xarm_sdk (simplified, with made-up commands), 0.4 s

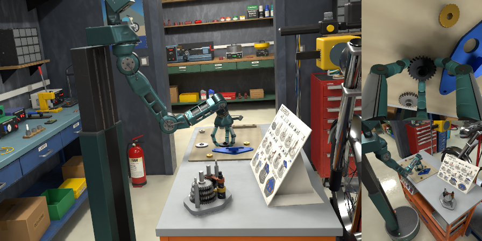R 445 255 25, 0 0 -100, 1 -100 0, 62, tips 0 -39 153, 35 20 153, -34 20 153. Base. Camera 972 -1595 633, -37 90 -24, 93 36 -9
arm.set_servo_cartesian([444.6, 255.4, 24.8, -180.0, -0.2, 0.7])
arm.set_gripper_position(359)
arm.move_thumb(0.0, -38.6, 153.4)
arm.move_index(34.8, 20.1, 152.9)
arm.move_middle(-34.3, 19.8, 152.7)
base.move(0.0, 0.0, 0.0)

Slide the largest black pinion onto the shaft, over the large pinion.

arm.set_servo_cartesian([444.1, 254.5, 22.7, -180.1, 0.1, 0.6])
arm.set_gripper_position(0)
arm.move_thumb(0.0, -12.7, 143.3)
arm.move_index(4.0, 2.6, 139.2)
arm.move_middle(-2.8, 1.5, 138.2)
base.move(-0.2, 0.0, 0.0)
